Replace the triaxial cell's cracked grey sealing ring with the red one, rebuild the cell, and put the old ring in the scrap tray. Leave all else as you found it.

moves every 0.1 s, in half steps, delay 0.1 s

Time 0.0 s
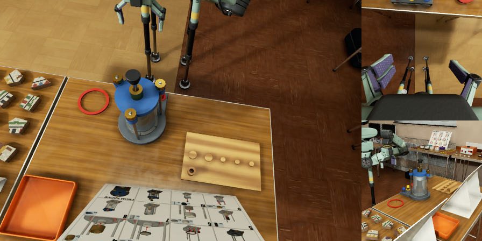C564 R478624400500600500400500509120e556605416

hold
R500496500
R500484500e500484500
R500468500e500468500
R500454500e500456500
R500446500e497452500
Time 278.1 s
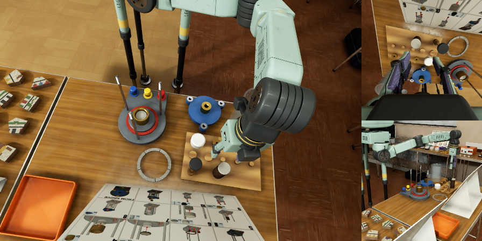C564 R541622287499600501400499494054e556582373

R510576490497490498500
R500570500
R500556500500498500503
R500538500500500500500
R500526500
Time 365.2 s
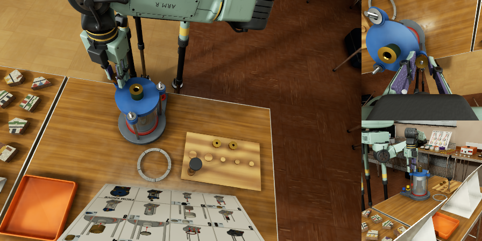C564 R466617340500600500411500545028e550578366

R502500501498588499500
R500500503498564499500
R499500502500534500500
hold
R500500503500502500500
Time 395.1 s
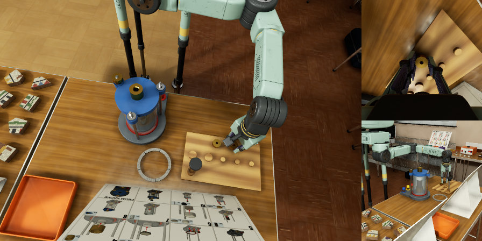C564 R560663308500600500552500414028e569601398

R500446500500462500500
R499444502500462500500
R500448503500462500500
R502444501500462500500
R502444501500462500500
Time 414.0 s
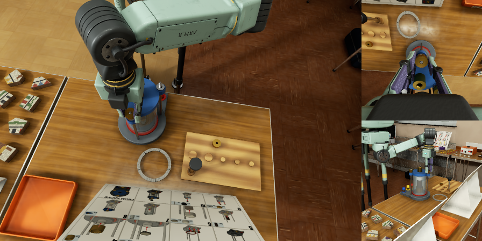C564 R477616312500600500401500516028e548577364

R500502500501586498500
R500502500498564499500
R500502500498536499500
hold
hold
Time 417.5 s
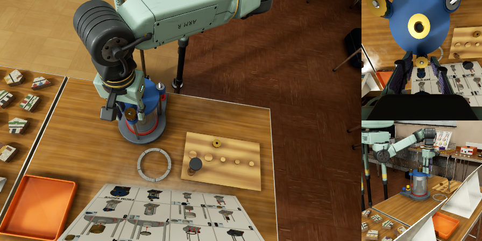C564 R477617312501600500599499490043e547568368

R500500500500388500500e500496500
R500500500500388500500e500502497
R500500500500390500500e498494503
R500500500499390502500e500502500
R500500500500390500500e500494503
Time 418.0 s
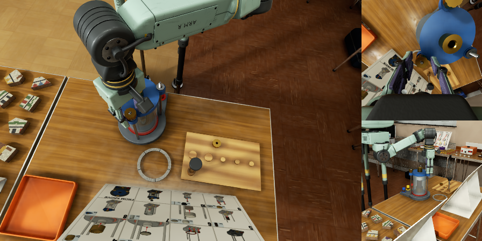C564 R477617312500600500562500579043e547568368

R500500500500390500500e501502498
R500500500500390500500
R500500500500402500500e496478512
R500500500500422500500
R500500500499452502500
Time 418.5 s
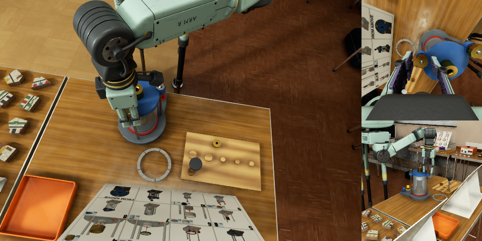C564 R477616312501600500474500596043e546565369

R500500500500478500500
R500500500500494500500
hold
R500500500500500500477
hold
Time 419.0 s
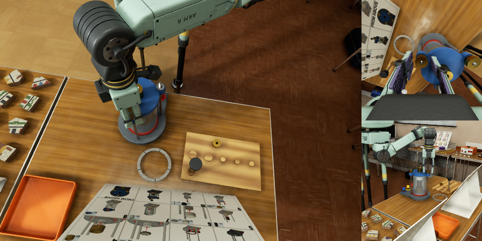C564 R477617312500600500459500591043e546563371

hold
hold
hold
hold
hold
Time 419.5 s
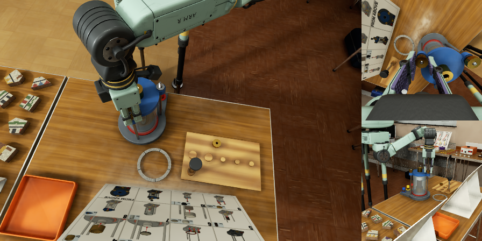C564 R477617312500600500459500591028e546563371

hold
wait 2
R500500500500522500500
R500500500500548500500
R500500500500578500500
R500500500500598500500
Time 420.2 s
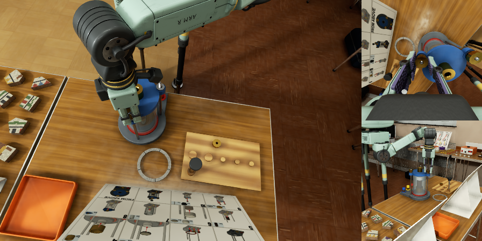C564 R477617312500600500474500597028e546565370

R500500500500610500500e509550476
R500500500500612500500
R500500500500610500500
R500500500500612500500e502524488
R500500500501610498500e499510494
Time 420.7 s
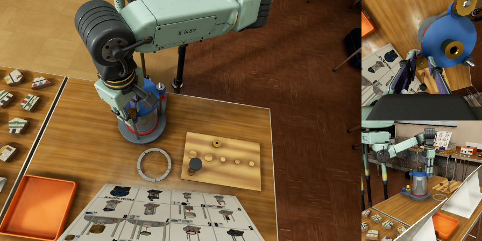C564 R477617312500600499555500583028e548576365

R500500500501612498500e497498500
R500500500501612498500e499498502
R500500500501612498500e499492502
R500500500501612498500e498496499
R500500500501610498500e499504494
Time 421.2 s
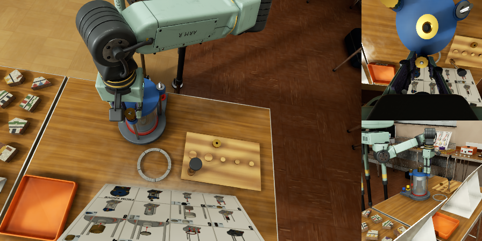C564 R477617312500600500599500489028e548577365

R500500500500610497500e498500499
R500500500498612499500e500500500
R500500500500612500500e500494503
R500500500500610500500
R499500502498612499500e499496502
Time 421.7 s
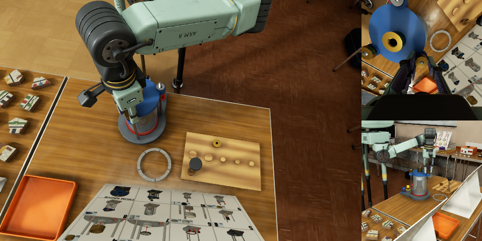C564 R477617312500600500546500411028e548577364

R499500502498612499500e498500499
R499500502500610500500e499490504
R499500502500610500500e500500500
R499500502500612500500e499492504
R499500502500610500500e501504498
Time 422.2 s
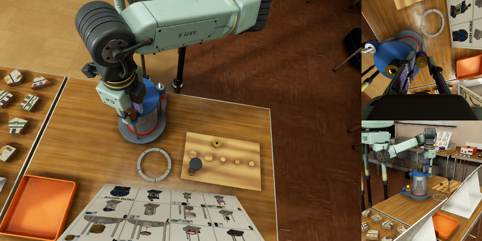C564 R477617312500600500449500414028e548577364

R499500502500610500500e500502500
R499500502500612500500e501504498
R500500503500610500500e499496502
R500500503500610500500e500498500
R500500503500610500500
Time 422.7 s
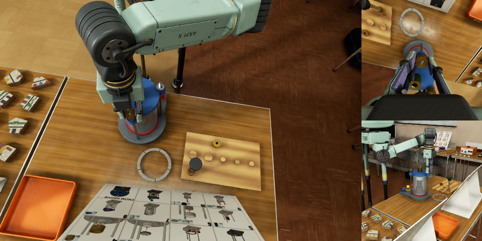C564 R477617312500600500400500496028e548577364

R500502503500608500500
R500500503501590498500
R500500503501564498500
R500500503500534500500
R500500503500514500500
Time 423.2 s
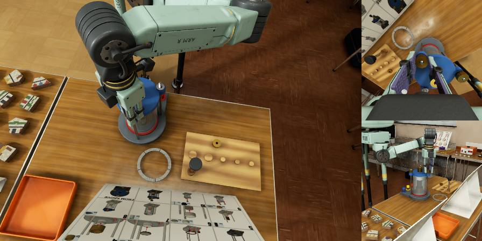C564 R477617312500600500430500571028e548583361

hold
hold
R500500503500498500514
hold
R500500500
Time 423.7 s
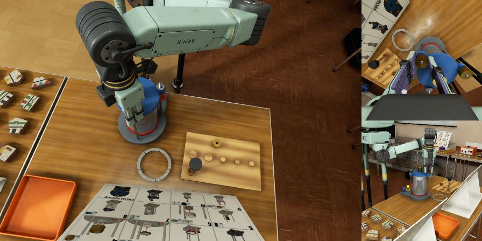C564 R477617312500600500435500576030e548584361

hold
R500500500500496500500
R500500500500478500500
R500500500500454500500
R500500500500426500500e500466516
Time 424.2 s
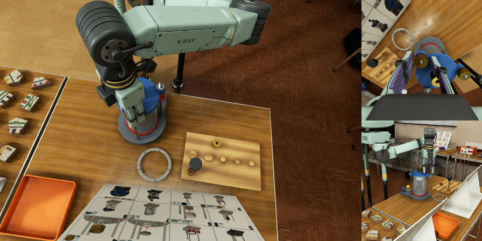C564 R477617312500600500432500574042e548583361

R500498500500404500500
R502498501500392500500
R501498498500388500500
R500500500500390500500
R500500500500390500500
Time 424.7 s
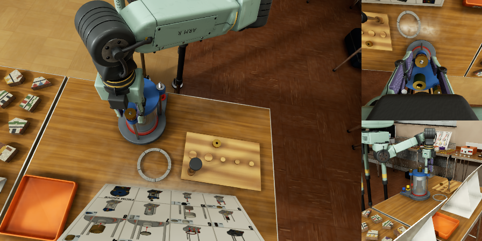C564 R477617312500600500400500495042e548574366

R502500501500388500500e498480512
R500500500499388502500e501494506
R498500499499388502500e501506498
R500500500500390500500e500498500
R500500500500390500500e500502500
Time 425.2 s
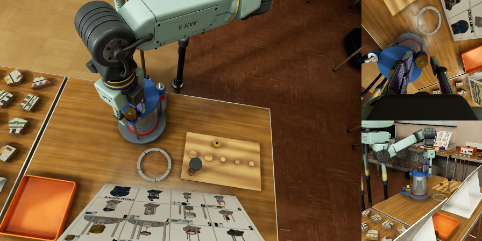C564 R477617312500600500450500413042e547569368

R500500500500388500500e500496503
R500500500500390500500e500502500
R500500500500390500500e500494503
R500500500500390500500e500500500
R501500498500390500500e502506497
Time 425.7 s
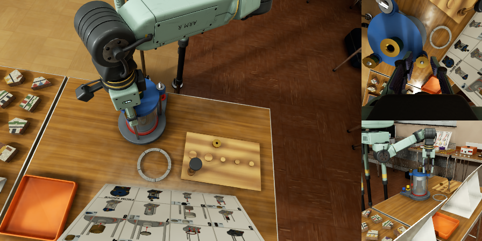C564 R477617312500600500546500411042e547569368

R500500500500392500500e501504498
R500500500500390500500e500502500
R500500500500390500500e499496502
R500500500500390500500e500500500
R500500500498390499500e499496502
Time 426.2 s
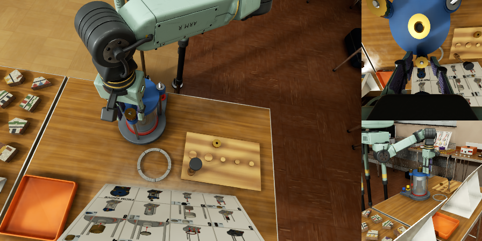C564 R477617312500600500600500490042e547569368

R500500500498390499500e500500500
R500500500500388500500e499496502
R500500500499390502500e502508497
R500500500500388500500e500498503
R500500500500392500500e501502498
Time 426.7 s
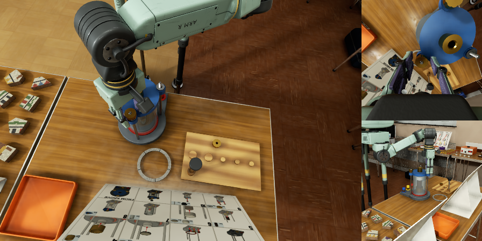C564 R478617312500600499562500579042e547569368

R500500500500388500500e499492504
R499500502499394502500
R500500503500410500500
R500500500500436500500
R501502498500464500500
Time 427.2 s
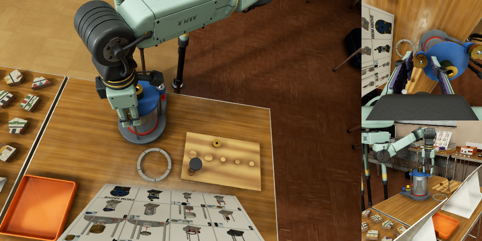C564 R477617312501600499474501597042e546564370

hold
hold
R499498502500502500478
hold
R500500500
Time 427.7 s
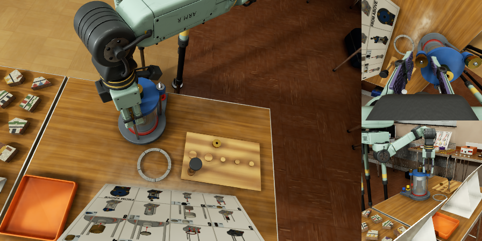C564 R478617312501600500459501591042e545562371

hold
hold
hold
hold
hold
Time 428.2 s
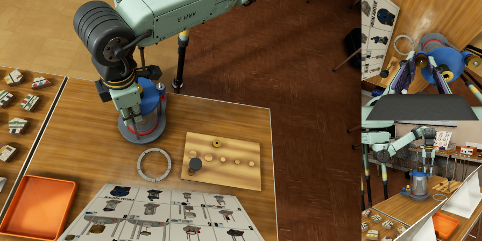C564 R478617312501600500459501591028e545562371

hold
hold
R500500500502522501500
R500500500502548501500e510528487
R500500500500576500500
R500500500500598500500
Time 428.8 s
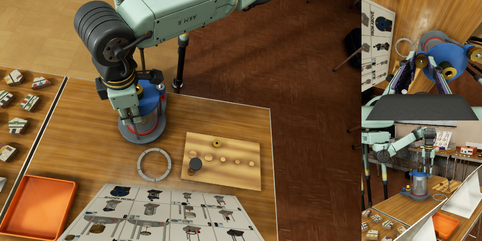C564 R478617312500600500474501597028e546564370

R500500500500606500500
R500500500500612500500e506550477
R499500502501612498500
R499500502501612498500e500524487
R499500502503610500500e499508494
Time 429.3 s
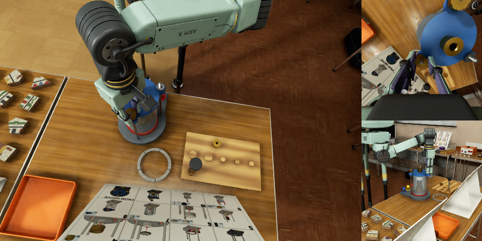C564 R478617312500600499570500572028e548576365

R499500502503612500500e499508494
R499502502501610498500e498500499
R499502502501612498500e498500499
R499502502501612498500e499492502
R499502502501612498500e500496500
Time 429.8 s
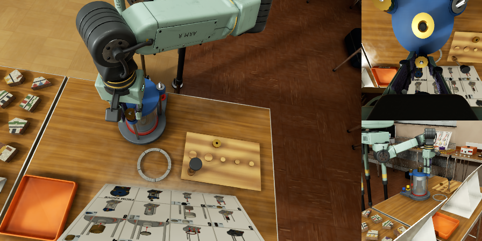C564 R478617312500600499598500479028e548578364

R499502502501608498500e500492503
R500500503501612498500
R500502503501612498500e499498502
R500500503500614500500e500502500
R500502503500610500500e501490506
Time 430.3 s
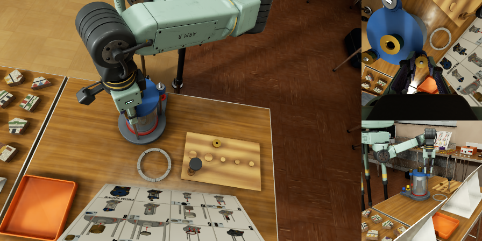C564 R477617312500600500536500407028e548578364

R500502503501610498500
R500502503500612497500e500498500
R500502503500612500500e500498503
R500500503500610500500e501492506
R502500501500610500500e500500500
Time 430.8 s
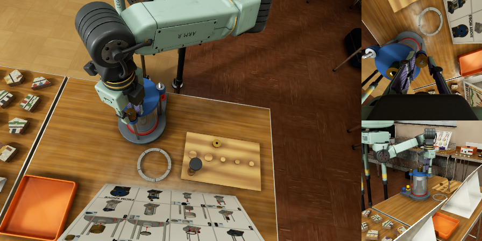C564 R477617312500600500441500420028e548577364

R502500501500608500500e500506497
R502500501500610500500e500500500
R502500501500612500500e500500500
R502500501498610499500e500492503
R502500501498610499500
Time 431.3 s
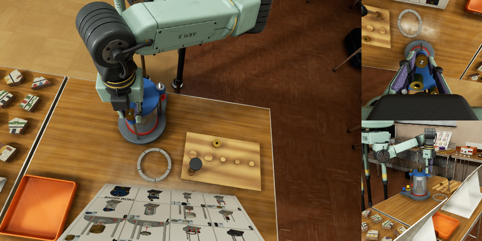C564 R477617312500600500400500506028e548578364

R502500501501606498500
R502500501501590498500e497526488
R500500500500566500500
R500500500500536500500
hold
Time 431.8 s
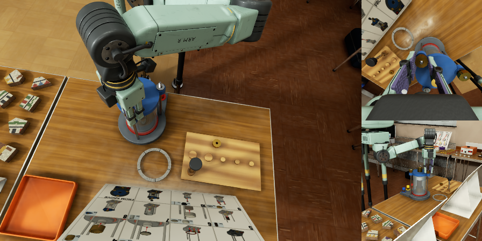C564 R477617312500600500433500574028e548582362

hold
hold
R500500500500500500514
hold
hold
hold
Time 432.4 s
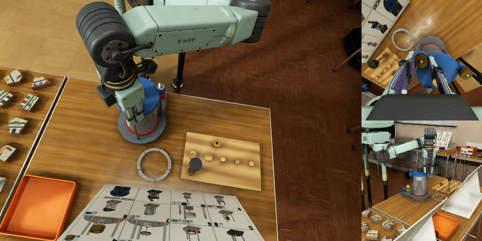C564 R477617312500600500434500576034e548583362

hold
hold
R500500500500488500500
R500500500500468500500
R500500500500442500500
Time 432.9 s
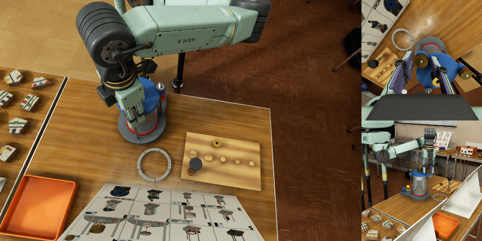C564 R477617312500600500434500575042e548582362

R500500500500416500500
R500500500500400500500
R500500500500394500500
R500498500500392500500e495454522
R500498500500392500500
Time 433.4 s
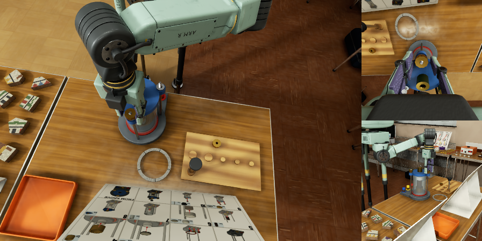C564 R477617312500600500400500509042e548575365

R500498500500392500500e498466516
R500500500499394502500e501488506
R500502500499396502500e502498501
R500502500500394500500e500502500
R500500500500392500500e498500499
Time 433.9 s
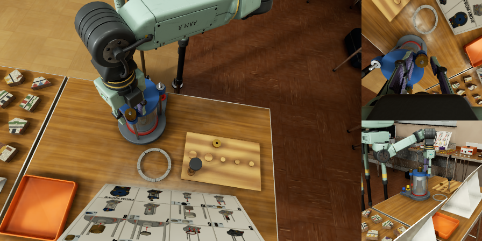C564 R477617312500600500436500423042e547568368

R500500500500394500500e500502500
R500500500500406500500e501504498
R500500500500428500500e502514494
R498500499500452500500
R500500500500478500500
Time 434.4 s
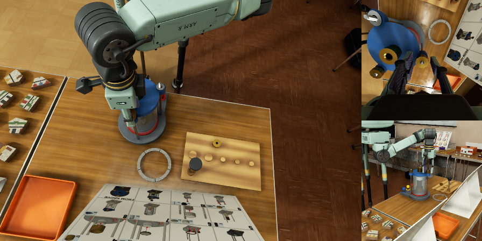C564 R477617312500600500511500401042e547570368

hold
hold
R500500500500500500478
hold
hold
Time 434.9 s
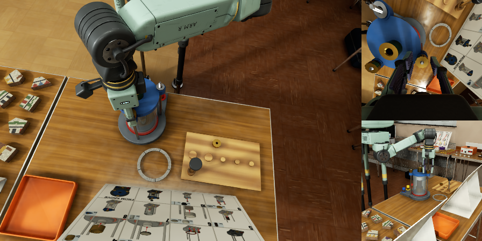C564 R477617312500600500526500403041e547570368

hold
hold
hold
hold
hold
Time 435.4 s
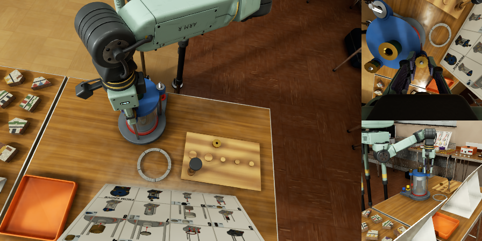C564 R477617312500600500526500404028e547570368

hold
hold
R499500502500520500500
R499500502500542500500
R499500502500566500500
R499500502500584500500
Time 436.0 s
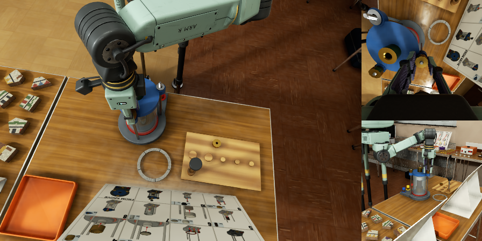C564 R477617312500600500507500400028e547571367

R499500502500592500500
R499500502500596500500e502520491
R499500502500598500500e500506497
R499500502500594500500e500506497
R499500502500576500500e500494503
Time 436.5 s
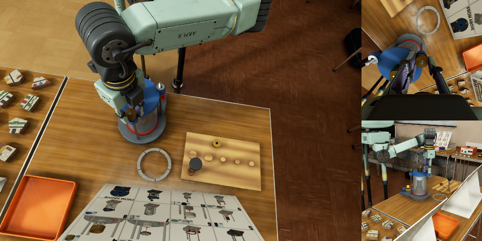C564 R477617312500600500432500427028e548577364

R499500502500558500500e501488506
R499500502500532500500
hold
hold
R499500502500502500516
